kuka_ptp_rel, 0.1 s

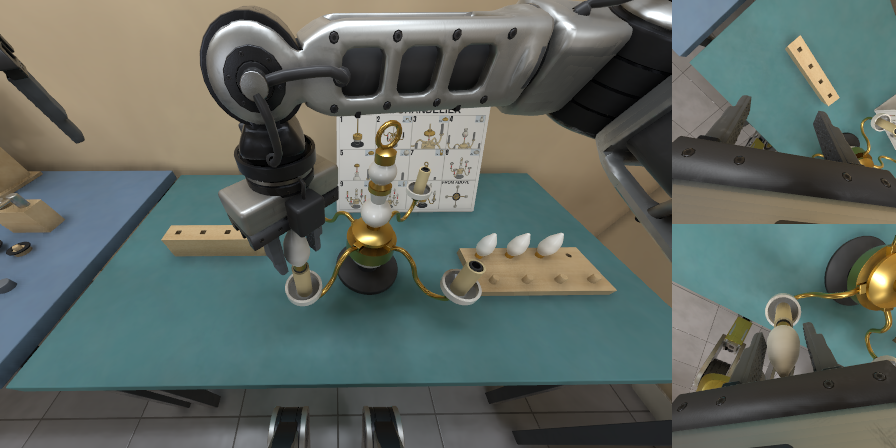R joints 105 6 -87 106 -74 91 -124, 306 52 231, 0 -1 -100, 69 -72 0, 45. L joints 134 73 -99 112 -76 110 -101, 365 353 357, 20 8 -98, 64 -77 7, 76. Torso joints 362. Base. Head 0 46. Camera 121 0 476, 70 0 -72, 0 -100 0

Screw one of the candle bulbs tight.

R: PTP_REL {A1 0.07, A2 -0.01, A3 -0.08, A4 -0.01, A5 0.06, A6 -0.07, A7 0.86}
R: GRIP(5.2)
